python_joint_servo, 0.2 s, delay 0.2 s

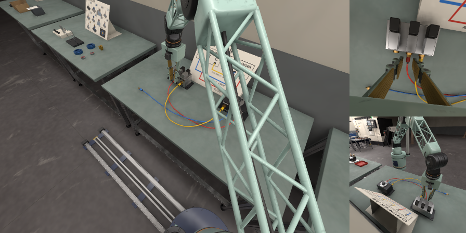R joints -52 57 68 0 55 51, 635 775 83, 0 0 -100, 2 -100 0, 34. Torso joints 162. Base. Camera 35 257 731, 44 37 -82, 65 -76 0
arm.servo_j([-0.908, 0.999, 1.182, 0.000, 0.958, 0.891])
arm.gripper.move(0.034)
torso.move(0.162)
base.move(0.000, 0.000, 0.000)

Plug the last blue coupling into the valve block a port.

arm.servo_j([-0.954, 0.993, 1.168, 0.000, 0.977, 0.631])
